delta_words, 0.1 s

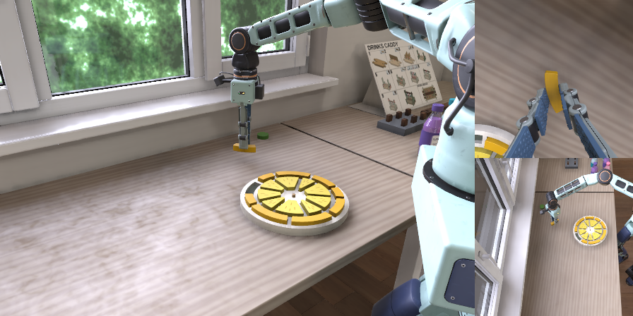R 20 400 991, 0 100 1, 22 0 98, 20. Base. Camera 466, 0 42 91, 100 0 0

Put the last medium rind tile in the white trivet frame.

R right 1 up 14 near 17 cw 8 close 6 B500500500
